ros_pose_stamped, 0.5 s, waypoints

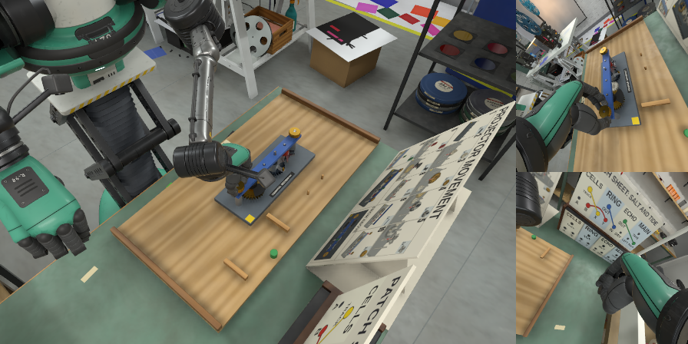R 531 -280 262, 0 0 -100, 100 0 0, 0, tips 21 44 80, 17 48 124, 6 44 75, -10 40 66, -22 38 59. L 533 13 100, 0 0 -100, 43 -90 0, 21, tips 15 -29 124, 24 -65 125, 6 -64 125, -10 -43 56, -22 -42 51. Base. Camera 875 -282 724, -43 44 -79, 71 70 1
right_pose: {position: {x: 0.5314, y: -0.2798, z: 0.2625}, orientation: {x: -0.706, y: -0.708, z: -0.001, w: 0.002}}
right_gripper: {position: 0.0000}
right_thumb: {thumb_x: 0.0211, thumb_y: 0.0438, thumb_z: 0.0804}
right_index: {index_x: 0.0172, index_y: 0.0475, index_z: 0.1244}
right_middle: {middle_x: 0.0062, middle_y: 0.0438, middle_z: 0.0748}
right_ring: {ring_x: -0.0101, ring_y: 0.0403, ring_z: 0.0662}
right_little: {little_x: -0.0219, little_y: 0.0383, little_z: 0.0595}
left_pose: {position: {x: 0.5327, y: 0.0126, z: 0.0997}, orientation: {x: 0.975, y: 0.223, z: -0.001, w: 0.001}}
left_gripper: {position: 0.0205}
left_thumb: {thumb_x: 0.0154, thumb_y: -0.0292, thumb_z: 0.1243}
left_index: {index_x: 0.0235, index_y: -0.0649, index_z: 0.1255}
left_middle: {middle_x: 0.0061, middle_y: -0.0645, middle_z: 0.1250}
left_ring: {ring_x: -0.0103, ring_y: -0.0431, ring_z: 0.0561}
left_little: {little_x: -0.0222, little_y: -0.0420, little_z: 0.0508}
base: {forward: 0.0000, left: 0.0000, turn_left: 0.000}

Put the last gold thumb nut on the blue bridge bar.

right_pose: {position: {x: 0.5313, y: -0.2796, z: 0.2626}, orientation: {x: -0.706, y: -0.708, z: -0.001, w: 0.002}}
right_thumb: {thumb_x: 0.0214, thumb_y: 0.0438, thumb_z: 0.0805}
right_index: {index_x: 0.0171, index_y: 0.0474, index_z: 0.1247}
right_middle: {middle_x: 0.0062, middle_y: 0.0438, middle_z: 0.0747}
right_ring: {ring_x: -0.0101, ring_y: 0.0400, ring_z: 0.0665}
right_little: {little_x: -0.0217, little_y: 0.0382, little_z: 0.0600}
left_pose: {position: {x: 0.5331, y: 0.0130, z: 0.0999}, orientation: {x: 0.986, y: -0.168, z: 0.003, w: -0.001}}
left_gripper: {position: 0.0045}
left_thumb: {thumb_x: 0.0189, thumb_y: -0.0587, thumb_z: 0.1127}
left_index: {index_x: 0.0214, index_y: -0.0473, index_z: 0.1190}
left_middle: {middle_x: 0.0061, middle_y: -0.0536, middle_z: 0.1214}
left_ring: {ring_x: -0.0108, ring_y: -0.0426, ring_z: 0.0557}
left_little: {little_x: -0.0220, little_y: -0.0419, little_z: 0.0515}
base: {forward: 0.0000, left: 0.0001, turn_left: 0.000}
